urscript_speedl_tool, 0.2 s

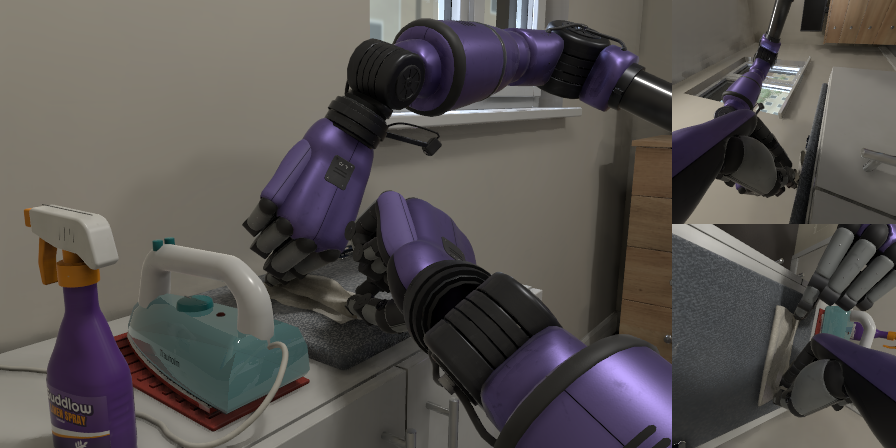R -95 254 900, -57 66 49, -12 52 -84, 0, tips 26 71 218, 30 92 221, 11 78 110, -18 75 98, -39 73 89. L 35 253 758, -55 47 69, -37 60 -71, 0, tips 26 -70 216, 30 -92 217, 11 -79 110, -18 -75 98, -39 -73 89. Camera 1112, 0 20 98, 100 1 0

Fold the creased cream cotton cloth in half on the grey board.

speedl(in_tool([-0.006, 0.012, 0.002, 0.01, 0.02, -0.03]), a=5) # right
rq_move(255) # right
set_thumb([0.000, 0.000, 0.000]) # right
set_index([0.000, 0.000, 0.000]) # right
set_middle([0.000, 0.000, 0.000]) # right
set_ring([0.000, 0.000, 0.000]) # right
set_little([0.000, 0.000, 0.000]) # right
speedl(in_tool([0.000, 0.019, 0.009, 0.00, -0.02, -0.05]), a=5) # left
rq_move(255) # left
set_thumb([0.000, 0.000, 0.000]) # left
set_index([0.000, 0.000, 0.000]) # left
set_middle([0.000, 0.000, 0.000]) # left
set_ring([0.000, 0.000, 0.000]) # left
set_little([0.000, 0.000, 0.000]) # left
